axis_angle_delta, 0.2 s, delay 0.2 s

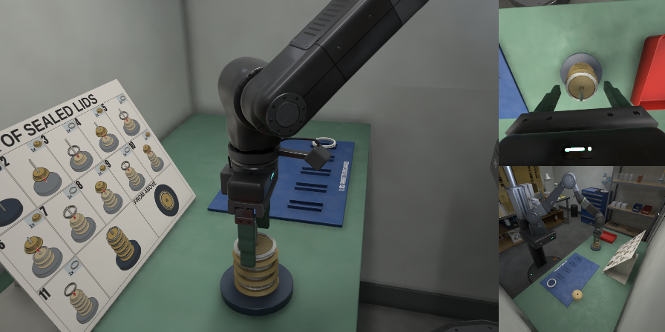R 553 327 861, 1 1 -100, -9 100 0, 84. Base. Camera 386 800 1226, 31 -84 -44, -94 -33 -4

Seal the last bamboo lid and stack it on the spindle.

position: 0.2 -0.5 4.6
base: 0.0 0.0 0.0
